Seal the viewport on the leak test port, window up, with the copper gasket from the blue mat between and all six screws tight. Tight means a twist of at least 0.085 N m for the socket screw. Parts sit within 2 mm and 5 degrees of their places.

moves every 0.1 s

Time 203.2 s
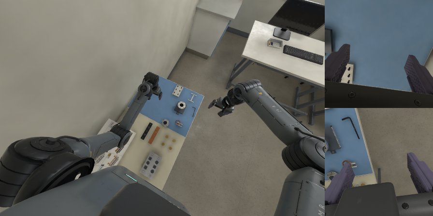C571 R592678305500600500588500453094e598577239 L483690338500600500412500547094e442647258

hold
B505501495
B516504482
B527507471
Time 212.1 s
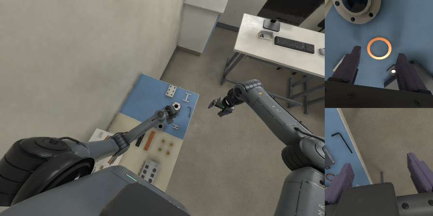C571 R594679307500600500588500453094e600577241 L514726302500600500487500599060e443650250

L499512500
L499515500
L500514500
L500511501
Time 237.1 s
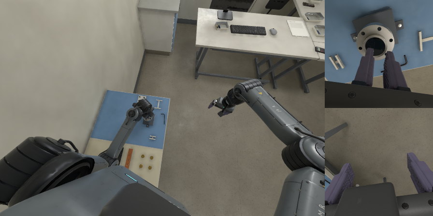C571 R592679308500600500588500453094e598577242 L473704304500600500557500582020e429650226

L476503538500489500500
L475506541500488500500
L474508542500487500500
L474511542500487501500
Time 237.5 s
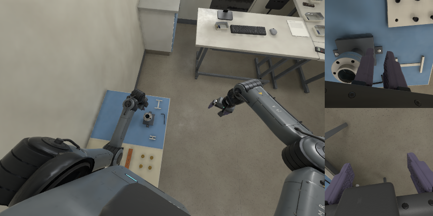C571 R592679308500600500588500453094e598577242 L461708324501600499539500592020e434651237

L475514541501487501500
L476517539501487500500
L478519535501488500500
L482520529501490500500
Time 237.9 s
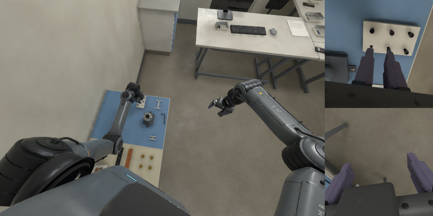C571 R592679308500600500588500453094e598577242 L451715341500600500521500598020e433650252

L487521521500492500500
L492519512500493501500
L496515506501495501500
L499509502
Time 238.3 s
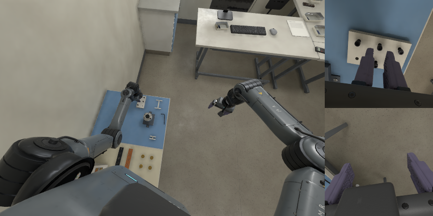C571 R592679308500600500588500453094e598577242 L448723345500600500512500599020e432649259

hold
hold
hold
L498505500
L498510500
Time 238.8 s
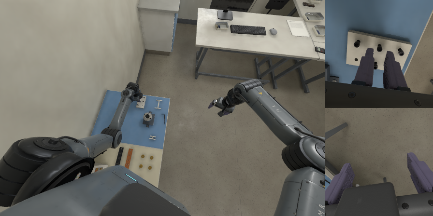C571 R592679308500600500588500453094e598577242 L448724346500600500512500599020e431649259

L499510500
L501507500
L501504500
hold
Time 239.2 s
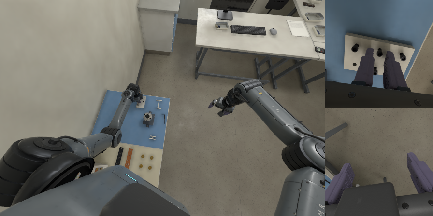C571 R592679308500600500588500453094e598577242 L447727346500600500512500599020e431649260

hold
L501500500500500500480
hold
L500500500
hold
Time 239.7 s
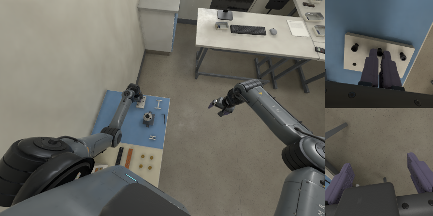C571 R592679308500600500588500453094e598577242 L448728346500600500512500599009e431649260

hold
hold
L500498500
L500491500500499500500
L502482498500498500500
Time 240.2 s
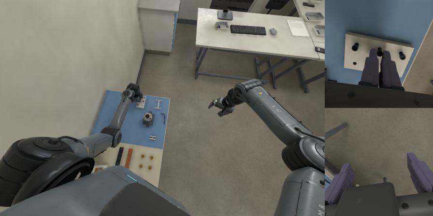C571 R592679308500600500588500453094e598577242 L447726346500600500511500599009e431649260

L507474491500495500500
L513469484499492500500
L521468474499489500500
L526468468500487500500
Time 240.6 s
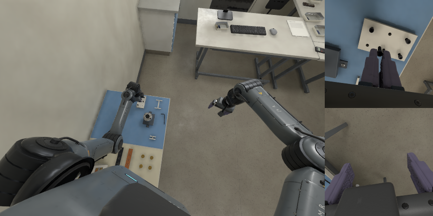C571 R592679308500600500588500453094e598577242 L452715341500600500502500600009e433650251

L529472463500487500500
L531475461499487500500
L533478460499487500500e490500478
L533482460499487500500e486500483
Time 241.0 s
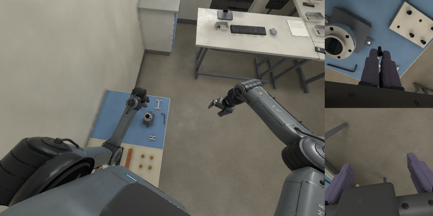C571 R592679308500600500588500453094e598577242 L467701322500600501480499598009e431651239

L529489464499489500500e487500487
L524495470499491499500e490500491
L517503479500493499500e494499494
L511508487500495500500
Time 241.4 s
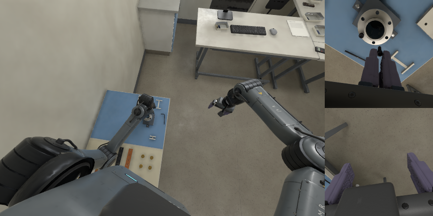C571 R592679308500600500588500453094e598577242 L477699309500600500466500594009e426651235

L505507494
L501502499500499500500
L500500500
hold
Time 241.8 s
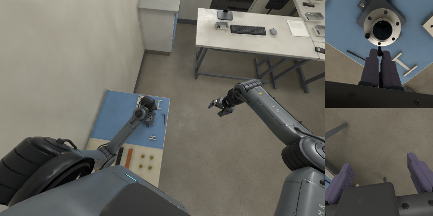C571 R592679308500600500588500453094e598577242 L478700308500600500464500593009e426651234

L500501500
L501505500
L501509499
L500510500
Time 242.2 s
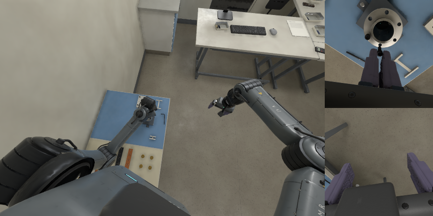C571 R592679308500600500588500453094e598577242 L479703307500600500464500593009e426651234

L499508501
L499507501
L500507500
hold
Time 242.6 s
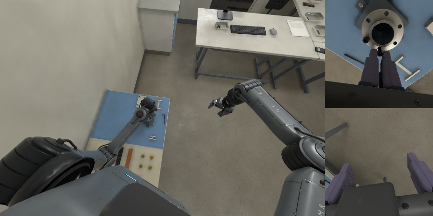C571 R592679308500600500588500453094e598577242 L478706308500600500464500593009e426651234

L500501500
L500500500
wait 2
L500503500
L500507500
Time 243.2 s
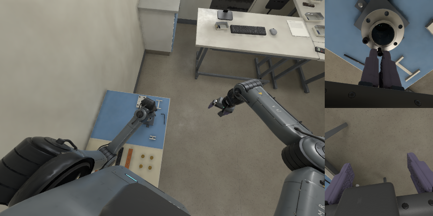C571 R592679308500600500588500453094e598577242 L478707308500600500464500593009e426651234

L500507500
L500505500500500500514
L500503500500500500511
hold
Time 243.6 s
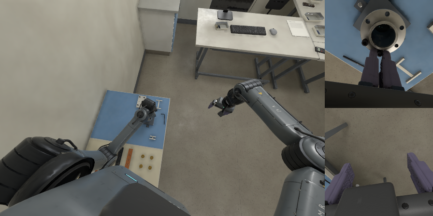C571 R592679308500600500588500453094e598577242 L478709308500600500464500593009e427651234

hold
hold
hold
L500498500
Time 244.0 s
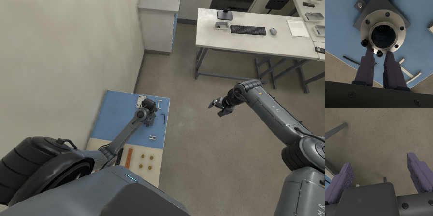C571 R592679308500600500588500453094e598577242 L478709308500600500464500593020e427651234

L500492501
L497487503500498500500
L488489511500494500500
L479496519500491500500
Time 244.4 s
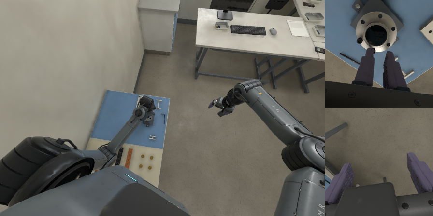C571 R592679308500600500588500453094e598577242 L476705310500600500460500592020e426651234

L472503526500488500500
L467509530500485500500
L465514532500484500500
L466516532500485500500
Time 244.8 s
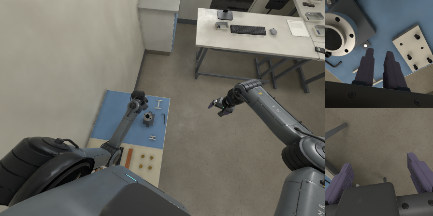C571 R592679308500600500588500453094e598577242 L460710324501600499439501579020e430651238

L468518530500485500500
L469519527500485501500
L474520523501487501500
L480520518501490501500
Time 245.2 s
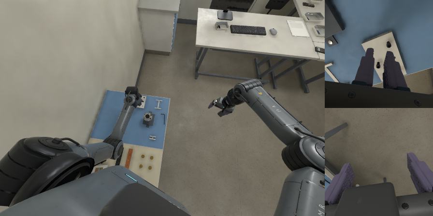C571 R592679308500600500588500453094e598577242 L448718335500600500424500565020e434651246

L488518511500493500500
L494514506500495500500
L498507502501497500500
L499502500
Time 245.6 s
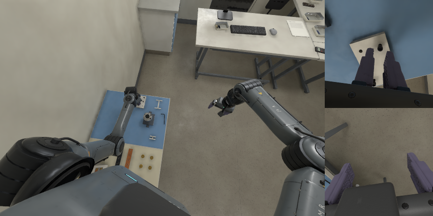C571 R592679308500600500588500453094e598577242 L445723337501600500420500560020e435650250

hold
hold
L499505500
L498510500
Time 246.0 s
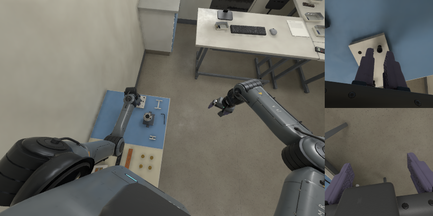C571 R592679308500600500588500453094e598577242 L445725337500600500420500560020e435651249

L499510500
L501507500
L501504500
hold
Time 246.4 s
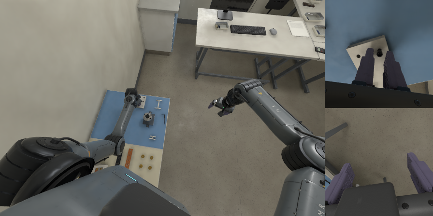C571 R592679308500600500588500453094e598577242 L445728337500600500420500560020e436650250

hold
L500500500500500500480
hold
hold
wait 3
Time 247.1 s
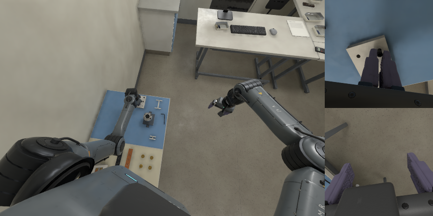C571 R592679308500600500588500453094e598577242 L445728337500600500420500560009e436650250

L500498500
L500490500500499500500
L502481498500498500500
L507473494500494500500
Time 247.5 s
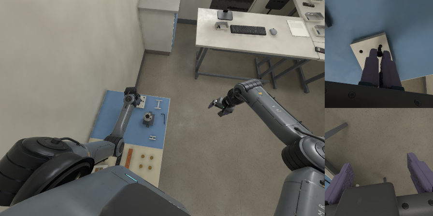C571 R592679308500600500588500453094e598577242 L446722337500600500418500558009e435651249

L513468488499489501500
L521465480499486500500
L528464474500484500500
L533467469500484500500
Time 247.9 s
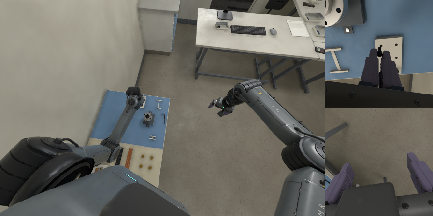C571 R592679308500600500588500453094e598577242 L456706327500600501408499539009e430651243

L533473469499484500500
L531480471499486499500
L528488474499488499500
L520499481499491500500
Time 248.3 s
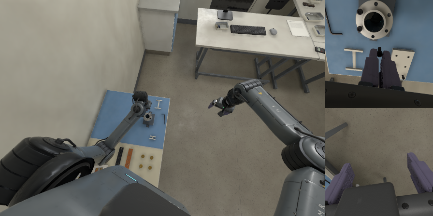C571 R592679308500600500588500453094e598577242 L469699315500600500402500520009e423651241

L512506489499494500500
L505506495500497500500
L502502498500499500500
hold
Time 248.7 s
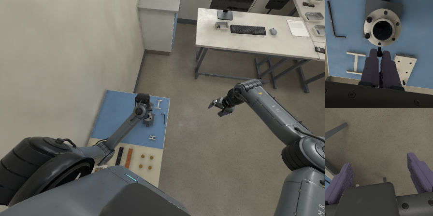C571 R592679308500600500588500453094e598577242 L471700313500600500401500515009e422651240

hold
L499505500
L499510500
L500511500
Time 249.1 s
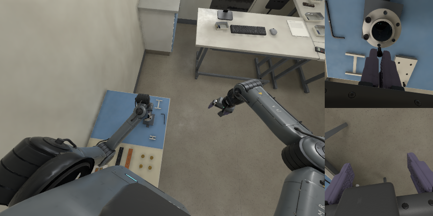C571 R592679308500600500588500453094e598577242 L471703314500600500401500515009e424651239

L501508500
L500507500
L500507500
L500504500
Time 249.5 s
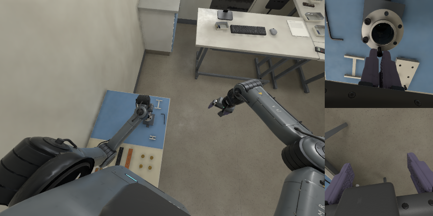C571 R592679308500600500588500453094e598577242 L471706313500600500401500515009e425651238

L500501500
hold
hold
L500504500
L500507500
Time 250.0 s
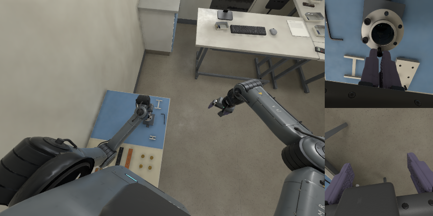C571 R592679308500600500588500453094e598577242 L471707313500600500401500515009e426651238

L501507500
L501505500500500500515
L500502501500500500511
hold
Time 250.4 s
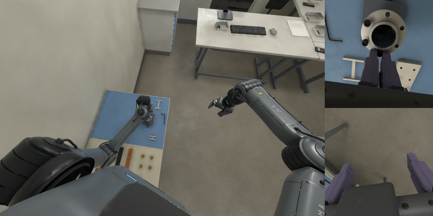C571 R592679308500600500588500453094e598577242 L471709313500600499401500515009e427651237

hold
hold
L500501500
L500499500
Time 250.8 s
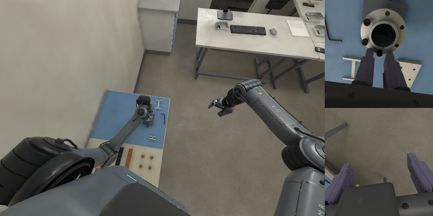C571 R592679308500600500588500453094e598577242 L471709314500600500401500515020e427651237

L499492501500499500500
L497486505500498500500
L491489516500494500500
L484497528500490500500
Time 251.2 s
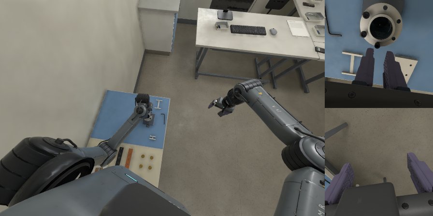C571 R592679308500600500588500453094e598577242 L469705317500600500401500511020e426651240

L479504538500488500500
L477509543500486500500
L476512545500485500500
L475514545501485500500
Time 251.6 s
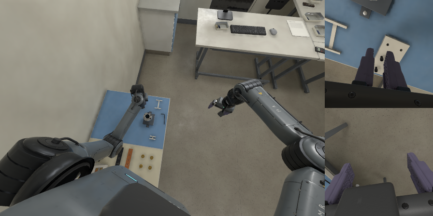C571 R592679308500600500588500453094e598577242 L459709335500600499400500490020e434650251

L475517544501485501500
L477520541500485501500
L480520535501487500500
L485519527501490500500
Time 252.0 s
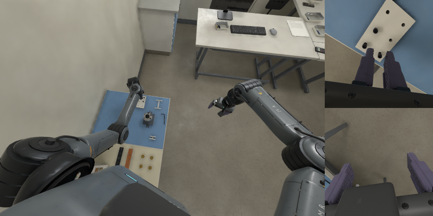C571 R592679308500600500588500453094e598577242 L449717352501600499405500469020e441646266

L490518517501492501500
L494515510501494501500
L498509503
L499502501
